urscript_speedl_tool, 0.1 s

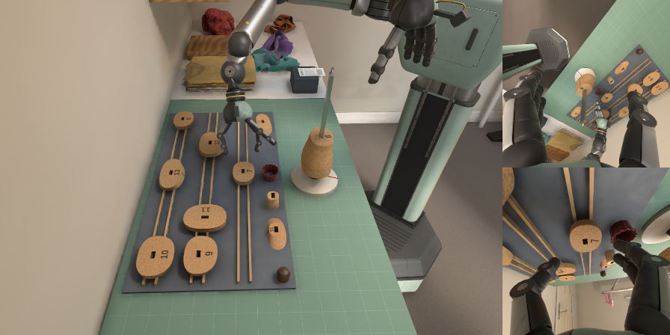R -33 673 838, 10 84 -54, 100 -8 6, 83, tips 0 -51 145, 23 49 146, 0 50 147, -23 102 129. L 305 317 671, 0 100 1, -79 0 -61, 126, tips 0 76 145, 23 -74 147, 0 -74 147, -23 -74 147. Base. Camera 1575, 0 67 74, 100 0 0

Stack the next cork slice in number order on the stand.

speedl(in_tool([0.061, -0.015, 0.136, -0.20, 0.01, -0.09]), a=5) # right
rq_move(92) # right
set_thumb([0.000, -0.014, 0.000]) # right
set_index([0.000, 0.012, 0.000]) # right
set_middle([0.000, 0.014, -0.005]) # right
set_ring([0.000, 0.000, -0.016]) # right
speedl(in_tool([0.000, 0.000, 0.000, 0.00, 0.00, 0.00]), a=5) # left
rq_move(0) # left
set_thumb([0.000, 0.000, 0.000]) # left
set_index([0.000, 0.000, 0.000]) # left
set_middle([0.000, 0.000, 0.000]) # left
set_ring([0.000, 0.000, 0.000]) # left
set_base([0.000, 0.000, 0.00])
